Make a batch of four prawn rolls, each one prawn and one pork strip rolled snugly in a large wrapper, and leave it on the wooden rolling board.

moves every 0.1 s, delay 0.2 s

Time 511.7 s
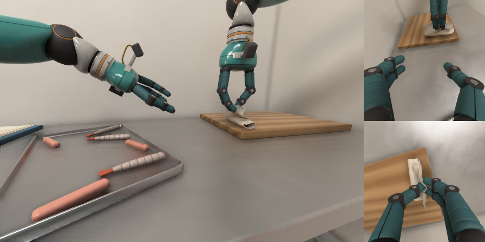C512 R534510341500600500400500500000t500493647i512505648m488505648e596436302 L489508344581549532522525406080t500549646i512452646m488452647e395485267 E482512

R506501500500500506500 L521500505e514496511
R507500500500500507500 L518500503
R507500500500500508500 L515499502
R507501500500500508500 L515501502
R507502500500500508500 L516501503
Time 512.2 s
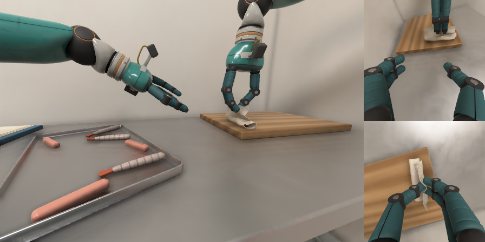C512 R537511341488599500401488500000t500493647i512505648m488505648e603439298 L499508346581549532522525406080t500549646i512452646m488452647e401484272 E482512

R506503500500500508500 L516500503
R506503500500500508500 L516499503
R506502500500500508500 L516499503
R506502500500500507500 L516500503
R506503501500500507500 L517501502e513496507
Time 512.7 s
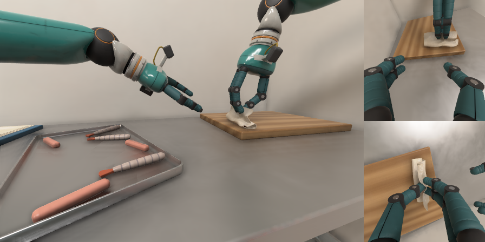C512 R540512341473596500404473500000t500493647i512505648m488505648e611443293 L507508347581549532522525406080t500549646i512452646m488452647e408483276 E482512

R505504501500500507500 L516501503
R505505500500500506500 L516501503
R505505500500500506500 L516502503
R505504500500500506500 L516502503
R504505500499500506500 L516502503
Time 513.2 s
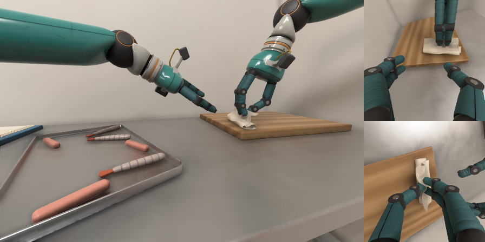C512 R542514341463593500407463499000t500493647i512505648m488505648e615445289 L516509349581549532522525406080t500549646i512452646m488452647e413482278 E482512

R504505500500500506500 L516502503
R503504500500500504500 L516502503
R502502500500500503500 L514502503
L508501502
hold
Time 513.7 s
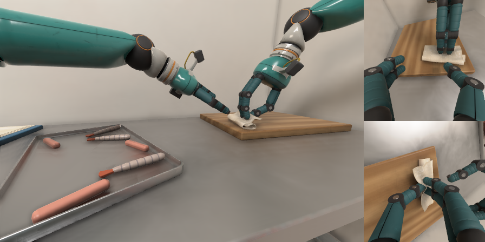C512 R544516341453588500412453500000t500493647i512505648m488505648e618447286 L525510351581549532522525406080t500549646i512452646m488452647e423483281 E482512

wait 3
Ri500493497m500493497
Rt500503498i500498498m500498498
Rt500493499i500508499m500508499
Rt500486499i500515499m500515499
Rt500484499i500516499m500516499
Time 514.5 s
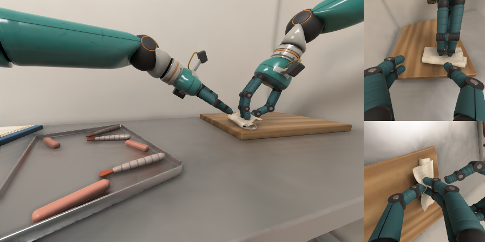C512 R544516341453588500412453500000t500493646i512506647m488505647e619447286 L526510351581549532522525406080t500549646i512452646m488452647e423483282 E482512

Rt500489500i500511500m500511500
Rt500496500i500505500
Rt500499500
hold
R501499500500500498500
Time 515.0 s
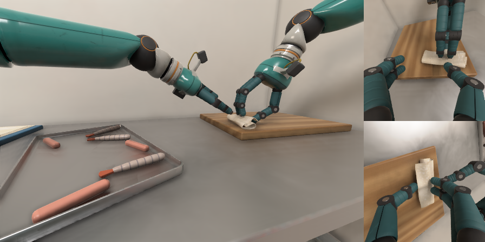C512 R544516341453588500412453500026t500478645i512521646m488521647e619447286 L526510351581549532522525406080t500549646i512452646m488452647e423483282 E482512

R502498500500500496500
R502498499500500494500
R503498500500500492500
R503497500500500491500
R503496500500500491500
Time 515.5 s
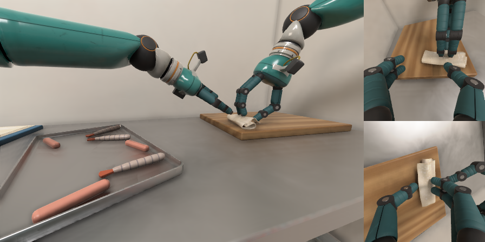C512 R546515341461592500408461500026t500478645i512521646m488521647e617446287 L526510351581549532522525406080t500549646i512452646m488452647e423483282 E482512

R502498500500500494500
hold
hold
hold
Rt500497500i500503500m500503500 L495500499
R500499501t500494500i500506500m500506500 L489500497e489498498
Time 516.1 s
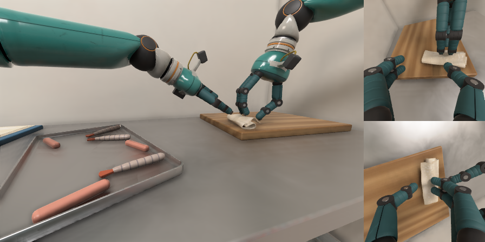C512 R547515341469595500405469500026t500478645i512521646m488521647e616445288 L526510351581549532522525406080t500549646i512452646m488452647e423483282 E482512

R500497501500500499500e497496501 L482498495
R499496502500500497500 L476495495
R497496503500500495500 L472493495
R495498503500500494500 L471495495
R494498504500500494500 L472495495
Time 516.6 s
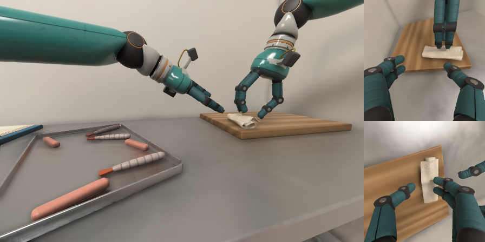C512 R547513342471596500404471500037t500472645i512526647m488526647e615444289 L518508349581549532522525406080t500549646i512452646m488452647e416482280 E482512

R493498503500500493500 L473495494e479497490
R493499502500500493500 L474495494499501501500
R494499501501500493500 L474495495
R494499501500500494500 L474494496500500501500
R493499501500500494500 L475493497500500502500
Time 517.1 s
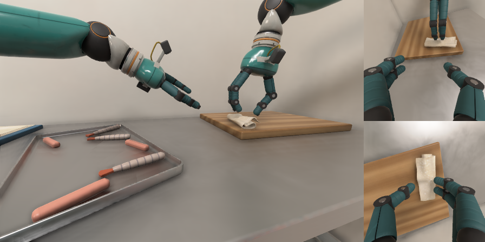C512 R543512343484599500401484500038t500472645i512527647m488527647e607440295 L502505346581550532521525406080t500549646i512452646m488452647e402481273 E482512

R493500500500500494500 L480494496
R493500500500500495500 L486496497499500501500
R493500500500500495500 L493498498
R494500500500500496500 L498499500
R495501501500500497500
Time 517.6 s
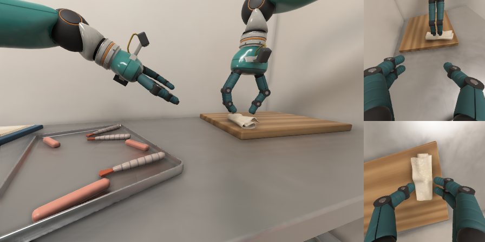C512 R540512344494600500400494500038t500472645i512527647m488527647e602438299 L491503344579552531521525405080t500549646i512452646m488452647e396480269 E482512

R497501501500500498500
R499501500
R500501500500500499500
R500500500
hold
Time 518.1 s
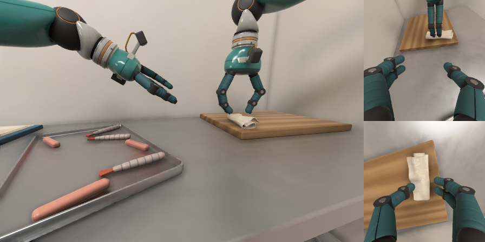C512 R538512344499600500400499500038t500472645i512527647m488527647e597437302 L490502344579552531521525405080t500549646i512452646m488452647e396480269 E482512

R500500500
R500502499
R500504498
R500505499
R500504500
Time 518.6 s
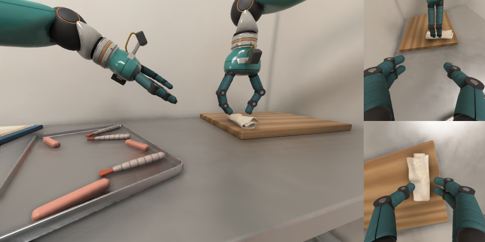C512 R538513344500600500400500500038t500472645i512527647m488527647e597437302 L490502344579552531521525405080t500549646i512452646m488452647e396480269 E482512

R500504500
R500504500
R500504500
R500504500
R501505500
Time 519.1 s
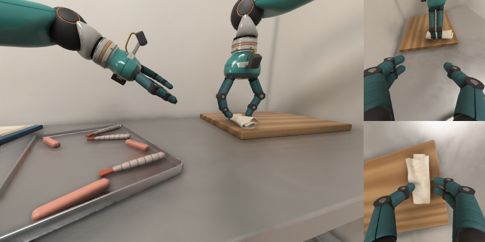C512 R538515344500600500400500500038t500472645i512527647m488527647e597438302 L490502344579552531521525405080t500549646i512452646m488452647e396480269 E482512

R502504500
R502504500
R501504500
R501503500
R501502500
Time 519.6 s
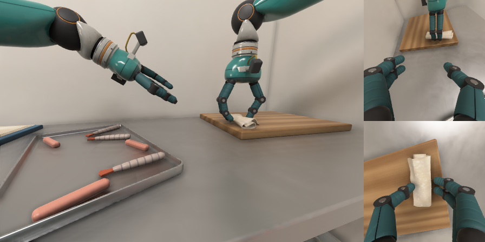C512 R539518343500600500400500500038t500472645i512527647m488527647e598439302 L490502344579552531521525405080t500549646i512452646m488452647e396480269 E482512

hold
hold
hold
R500501500500500501500t500505500i500495500m500495500
R500501500500500502500
Rt500505500i500495500m500495500
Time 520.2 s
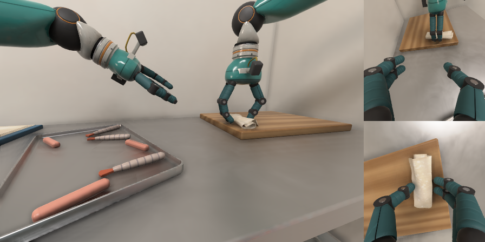C512 R539519343499600500400499500036t500473645i512526647m488526647e598440302 L490502344579552531521525405080t500549646i512452646m488452647e396480269 E482512

Rt500502500i500499500m500499500
Rt500503499i500498499m500498499
Rm500498499
Ri500498500
Rm500498500
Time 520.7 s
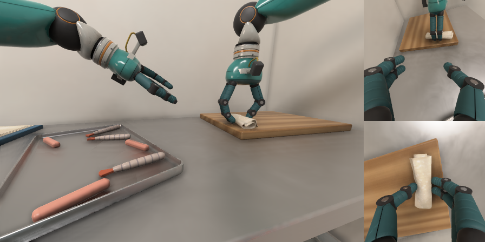C512 R539519343498600500400498500027t500478645i512521646m488522646e599440302 L490502344579552531521525405080t500549646i512452646m488452647e396480269 E482512

hold
hold
R502499502 L488497495499499504500t500497500i500504500m500503500
R505499504 L477494490498497507500t500489500i500512500m500511500e484479489
R509499507t500502500 L474492486497497508500i500512500m500512500
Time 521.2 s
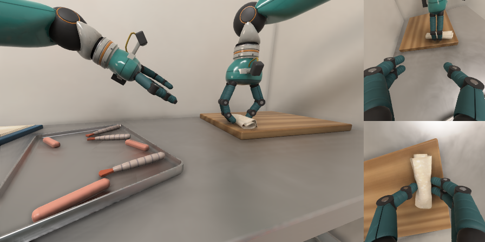C512 R539519344498600500400498500026t500478645i512521646m488522646e599440302 L490502344579553531521525405080t500549646i512452646m488452647e396480269 E482512

R512500509 L476494484497497508500t500491499i500512500m500512500
R513501509500499500500 L476495486497497508500t500490499i500512500m500512500
R512500509i500499500m500498500 L475494487497497508500t500489500i500512500m500512500
R512500510500498500500 L474495487497497509500t500488500i500512500m500512500
R512499511500498500500 L475495487497497509500t500488500i500511500m500512500
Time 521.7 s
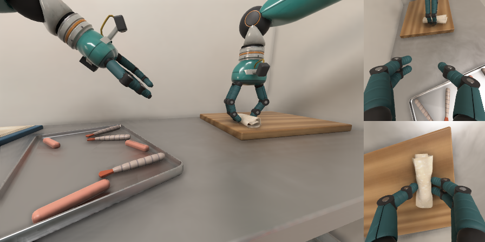C512 R545519348498600500400498499025t500479645i512521647m488521646e601441301 L474499335567567533524523406046t500533645i512470647m488470647e386468260 E482512

R511499510500498500500i500498499 L476495487497498508500t500493500i500505500m500506500
R511499511500497500500 L475495488497498508500t500495500i500505500m500505500e491484487
R511500511500497500500e500500500 L475494488496497508500i500502499m500503499
R511500511501498500500t500502500 L475492488496497508500t500492497i500507498m500507497
R510500511501498500500m500498499 L475492488497497508500t500497499i500502499m500503499
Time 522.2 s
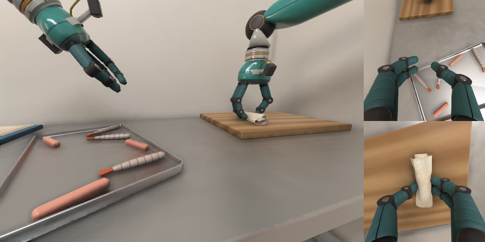C512 R552518354498600499400498494025t500478645i512520646m488521647e602442301 L459496328553578532525522406024t500522645i512481646m488481647e380459253 E482512

R511502510500497500500 L474498488497497508500t500493498i500505499m500505499
R510500511500497500500 L473502488498498508500t500501501i500499501m500499501
R510500511500498499500 L472507486498498508500t500496500i500502500m500502500
R510500511500498499500 L471507485498498508500t500504501i500497501m500496501
R510501512500498500500 L472506485498498507500t500503501
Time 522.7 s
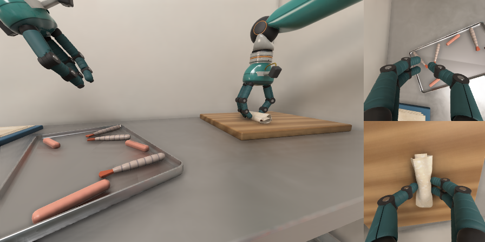C512 R558518360498600500401498489025t500478645i512520646m488521646e601443301 L444496321539587531527522406015t500516644i512484646m488485646e376454245 E482512

R511501512500498500500 L473505486498498507500i500497501
R511500511 L473505486498498507500t500502501
R511500511501499500500t500502499 L473506486498498508500
R510500511501498500500 L473506486498498508500
R511500511500498500500 L473507486498498507500
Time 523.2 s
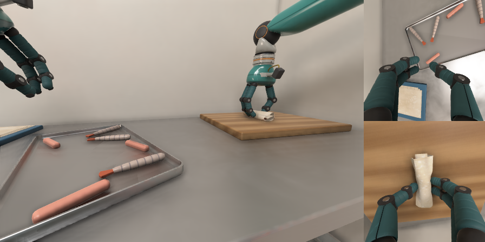C512 R563519366498600499401498486025t500479645i512520646m488521646e601445303 L430499314527592530527522406020t500519645i512482646m488482646e372453237 E482512

R510499512500498500500e494500504 L472507486498498507500e495495482
R510500512 L472506486498498507500
R509500513500499500500 L472505487498498507500
R509501512500499500500 L473506487498498508500
R510501511500498500500 L473507487498498508500
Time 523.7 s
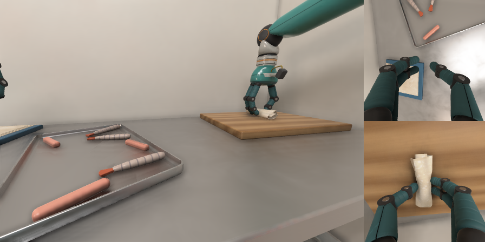C512 R569518372498600500401498483024t500479645i512520646m488521646e598445304 L414502306513595527528523407021t500520645i512482646m488482646e369451227 E482512

R510500512 L473507487499498507500
R509499512500499500500 L473506485498498507500
R510500512 L473505485498498507500
R510500513501499499500m500498500 L475505486499498507500
R508501510 L484504491
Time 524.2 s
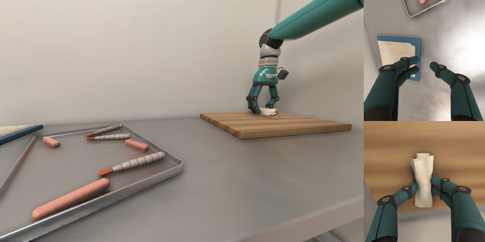C512 R574518379498600499402497481024t500479645i512520646m488521646e595448308 L399506298499597524528524407021t500520645i512482646m488482646e366451218 E482512

R505501507500499500500 L495501497499499501500
R503501504
hold
hold
hold
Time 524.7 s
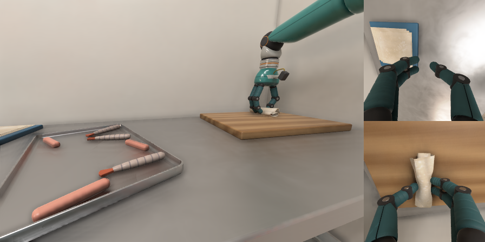C512 R577518383498600499402498479024t500479645i512520646m488521647e591451310 L393507295493597523529524407021t500520645i512482646m488482646e366451213 E482512

R500501499
hold
R500501499
hold
hold
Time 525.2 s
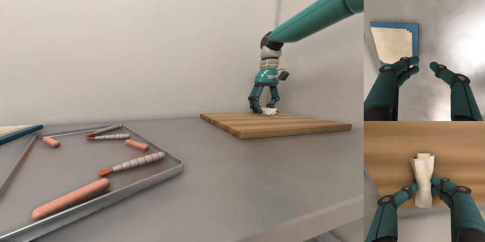C512 R577518383498600499402498479024t500479645i512520646m488521647e592451310 L393507295493597523529524407021t500520645i512482646m488482646e366451214 E482512

Ri500499500
Rt500498501i500502501m500501500
Rt500492501i500508501m500507500
Rt500488500i500511500m500511500
Ri500510500m500510500
Rt500493500
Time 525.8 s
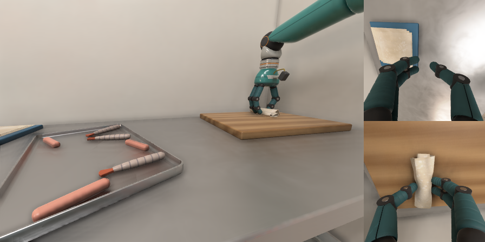C512 R577519383498600499402498479035t500473646i512526647m488526647e592451310 L393507295493597523529524407021t500520645i512482646m488482646e366451214 E482512

Rt500497500
hold
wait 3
R500498500
R501496501
R501492500
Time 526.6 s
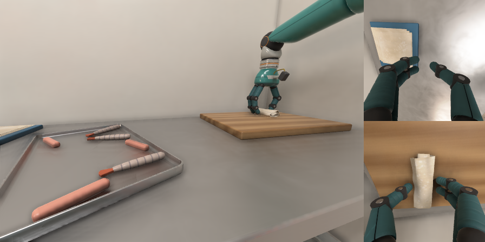C512 R577518383498600499402498479048t500467645i512532647m488532647e592451310 L393507295493597523529524407021t500520645i512482646m488482646e366451214 E482512

R500489499
R500485499500500499500
R500482498501500498500e500489497
R500481495
R500482493
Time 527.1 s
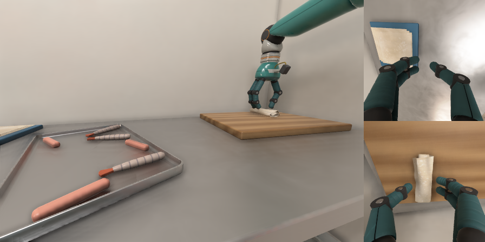C512 R577511382499600500402499479048t500466645i512532647m488532647e592447309 L393507295493597523529524407021t500520645i512482646m488482646e366451214 E482512

R500489496
hold
R500500500
hold
L500501501
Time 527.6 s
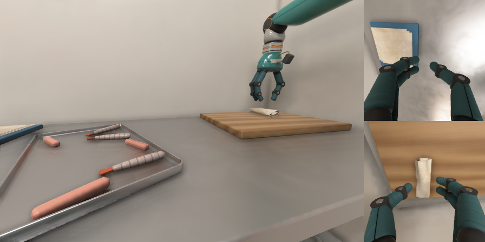C512 R577506380500600500402500479048t500466645i512532647m488532647e594445307 L393507295493597523529524407021t500520645i512482646m488482646e366451214 E482512

L499504506499500500500
L498507510497500500500e502500514
L497508511496500499500
L497507511497500499500
L497507511497500499500
L497507511497500499500
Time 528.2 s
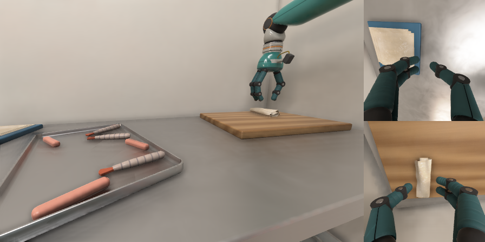C512 R577506380500600500402500479048t500466645i512532647m488532647e594445307 L392509299494598519529520406021t500520645i512482646m488482646e367451220 E482512

L497507511496500499500
L497508511496500499500
L497508511497501499500
L497508510497500499500
L498509508
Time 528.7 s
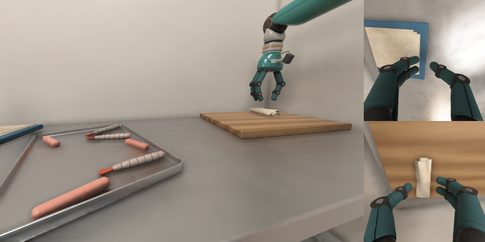C512 R577506380500600500402500479048t500466645i512532647m488532647e594445307 L390514305496599512529513405021t500520645i512482646m488482646e368454228 E482512

L498509506498500500500
L498508505498500499500
L499507505498500499500
L500505503
hold
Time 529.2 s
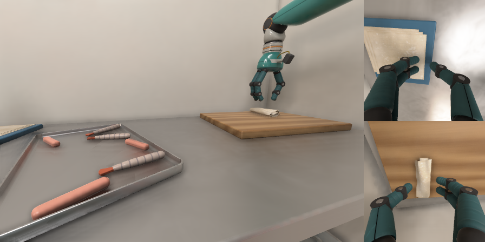C512 R577506380500600500402500479048t500466645i512532647m488532647e594445307 L389518309498600508530508405021t500520645i512482646m488482646e370457234 E482512

hold
hold
L500501500
hold
L500502500
L501502500
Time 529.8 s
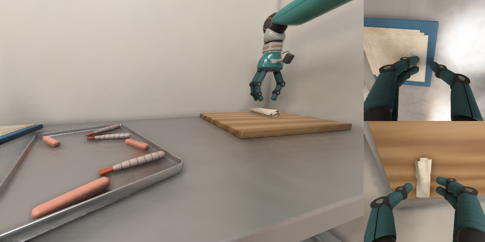C512 R577506380500600500402500479048t500466645i512532647m488532647e594445307 L389519310498600507530507405021t500520645i512482646m488482646e370457234 E482512

L501503500
hold
L500501500
L500501500
hold
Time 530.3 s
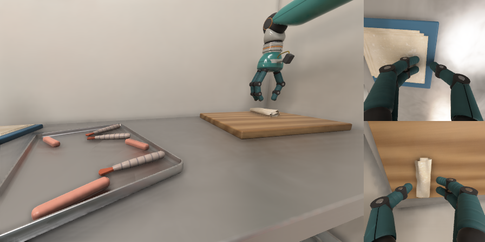C512 R577506380500600500402500479048t500466645i512532647m488532647e594445307 L390520310498600507530507405021t500520645i512482646m488482646e370457234 E482512

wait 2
L500502499501500500500
L501502498502500501500m500500501
L502502496502500501500
L502502495502500501500
L501502495502500500500
L501503495502500500500
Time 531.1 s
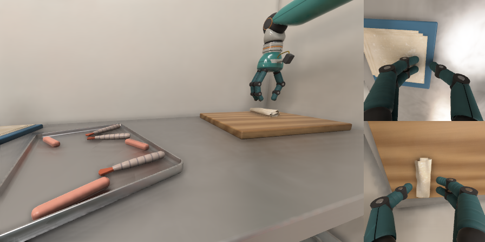C512 R577506380500600500402500479048t500466645i512532647m488532647e594445307 L390520309497599510529511405021t500519645i512481647m488480647e369457232 E482512

L500503495502500501500m500503499
L500503496m500504499
hold
Lm500504499
Lm500505499
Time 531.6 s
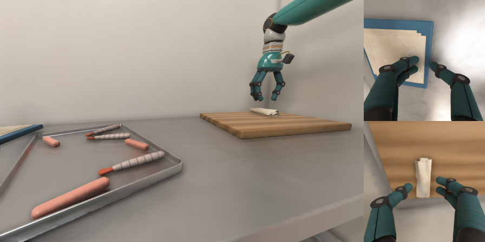C512 R577506380500600500402500479048t500466645i512532647m488532647e594445307 L390521307495599514529515406022t500519645i512481647m488480647e368457229 E482512

hold
L499501501498500499500m500505499
L498501504497500499500
L498501505497500499500
L498501505497500499500
L498501505496500499500
L498501505497500499500m500499501
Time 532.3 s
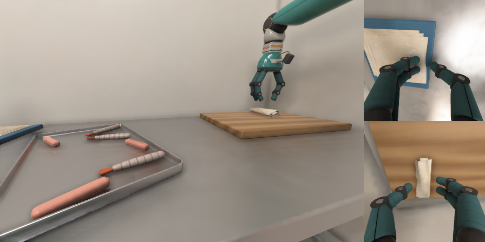C512 R577506380500600500402500479048t500466645i512532647m488532647e594445307 L390521308497599511529511405019t500520646i512483646m488485646e368457231 E482512

L499500504i500497501m500498501
L499499501m500497501
L500498500i500497501m500497501
L500497499m500496501
L501497498i500500501m500498500
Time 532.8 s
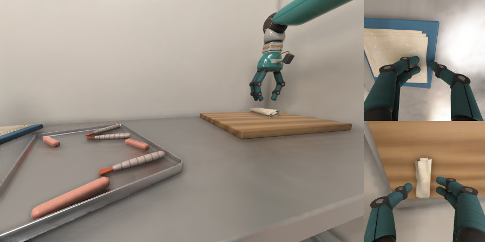C512 R577506380500600500402500479048t500466645i512532647m488532647e594445307 L389520310498600507529508405020t500520646i512481647m488484646e369457234 E482512

L501499496501500500500i500501500
L501501495502500501500
L501501495502500501500
L502500495502500500500
L502500495503500500500
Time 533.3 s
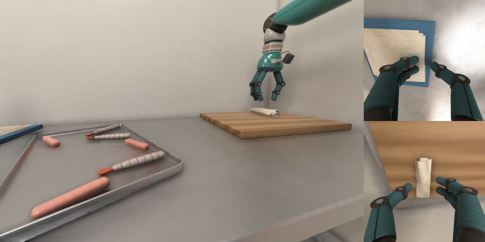C512 R577506380500600500402500479048t500466645i512532647m488532647e594445307 L390520308497599510529510405021t500520646i512481647m488482646e369457231 E482512

L501500495503500501500
L501500496
L501500498
hold
hold
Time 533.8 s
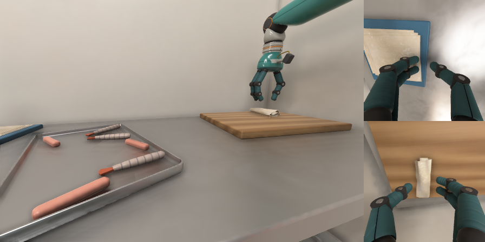C512 R577506380500600500402500479048t500466645i512532647m488532647e594445307 L391520306496599513529514405021t500520646i512481647m488482646e368456228 E482512

L500500498
L500500496
L500501495
L499502496
L499502498
L501503499
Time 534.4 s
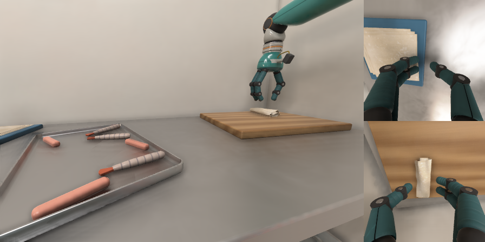C512 R577506380500600500402500479048t500466645i512532647m488532647e594445307 L391520304496599513529514405021t500520646i512481647m488482646e367456226 E482512

L501503499
L501503500
L501502500
hold
L500501500500500500500
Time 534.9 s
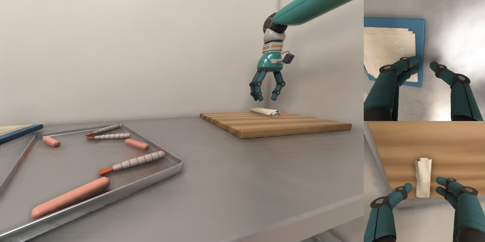C512 R577506380500600500402500479048t500466645i512532647m488532647e594445307 L391521303496599513529514405021t500520646i512481647m488482646e367456226 E482512

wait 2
L501501498
L501501497
L501501496m500500501
L501501496i500501499e500496497
L501501496
L501501495
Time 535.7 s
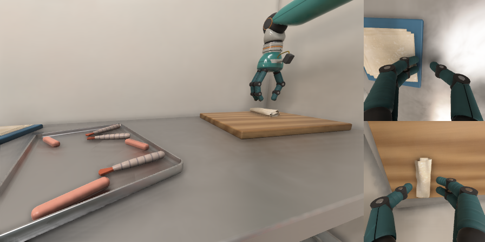C512 R577506380500600500402500479048t500466645i512532647m488532647e594445307 L391521302496599514529514405022t500520646i512481647m488481647e367456225 E482512

L501501495
L502501496i500500501m500503499
hold
L500501499m500504499
hold
